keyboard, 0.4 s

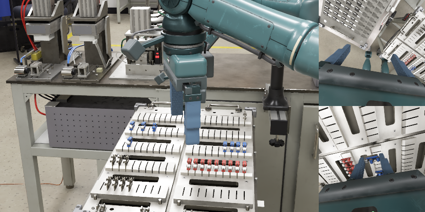R 70 546 1230, -1 100 0, 16 0 99, 39. L 33 315 730, 0 100 0, -16 0 99, 110. Base. Camera 1432, -1 37 93, 100 2 0

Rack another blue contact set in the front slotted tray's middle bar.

R> d57 f21 s11 x39
